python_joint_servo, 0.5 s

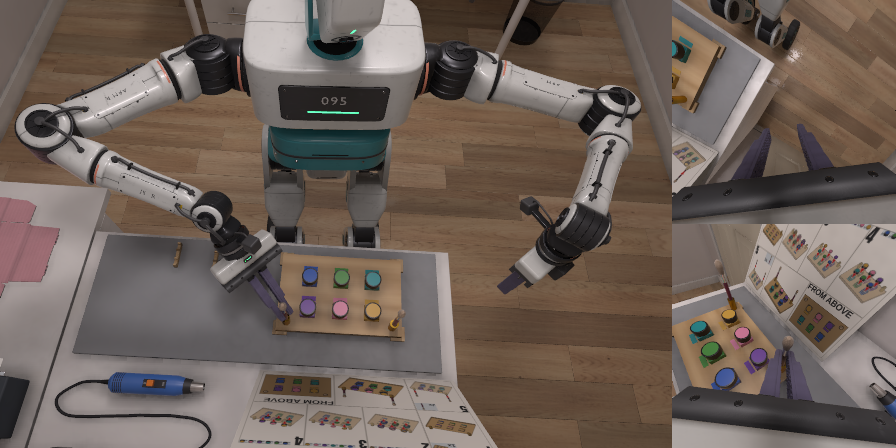R joints 97 57 -112 129 48 -40 51, 478 -99 98, 53 47 -71, 66 -75 0, 9. L joints 92 73 -85 106 93 -96 -110, 420 388 129, 0 0 -100, -61 80 0, 49. Torso joints 301. Base. Camera 706 -35 989, -43 5 -90, 2 100 5
right.servo_j([1.690, 0.990, -1.952, 2.249, 0.839, -0.692, 0.890])
right.gripper.move(0.009)
left.servo_j([1.610, 1.281, -1.485, 1.846, 1.617, -1.684, -1.923])
left.gripper.move(0.049)
torso.move(0.301)
base.move(0.000, 0.000, 0.000)

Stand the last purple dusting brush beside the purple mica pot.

right.servo_j([1.721, 1.030, -1.953, 2.284, 0.879, -0.701, 0.860])
right.gripper.move(0.032)
left.servo_j([1.611, 1.281, -1.485, 1.847, 1.617, -1.684, -1.923])
